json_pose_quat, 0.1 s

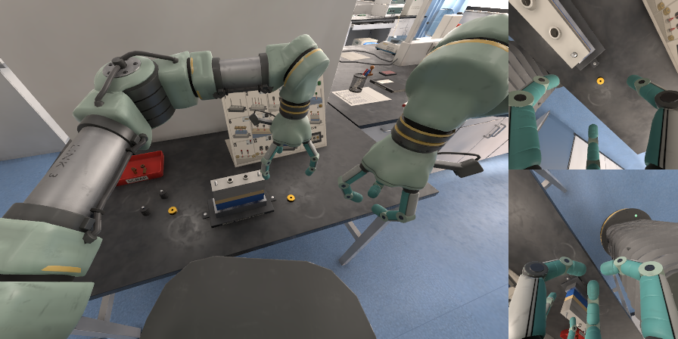R 328 -209 1031, 0 0 -100, -76 65 0, 24, tips 0 -20 132, 18 10 133, -17 10 132. L 469 -61 993, -1 0 -100, 98 18 -1, 111, tips 0 63 146, 55 -32 146, -55 -32 146. Base. Head 3 45. Camera 107 2 1334, 70 4 -71, 5 -100 0
{"right": {"position": [0.328, -0.209, 1.031], "rotation": [0.000, 0.419, -0.908, 0.000], "gripper": 0.024, "thumb": [0.000, -0.020, 0.132], "index": [0.018, 0.010, 0.133], "middle": [-0.017, 0.010, 0.132]}, "left": {"position": [0.469, -0.061, 0.993], "rotation": [0.003, -0.642, -0.767, 0.001], "gripper": 0.111, "thumb": [0.000, 0.063, 0.146], "index": [0.055, -0.032, 0.146], "middle": [-0.055, -0.032, 0.146]}, "base": [0.000, 0.000, 0.000], "head": [0.053, 0.785]}

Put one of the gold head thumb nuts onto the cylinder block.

{"right": {"position": [0.328, -0.208, 1.031]}, "left": {"position": [0.479, -0.100, 0.951], "rotation": [0.001, -0.675, -0.738, -0.003], "index": [0.055, -0.032, 0.147]}}
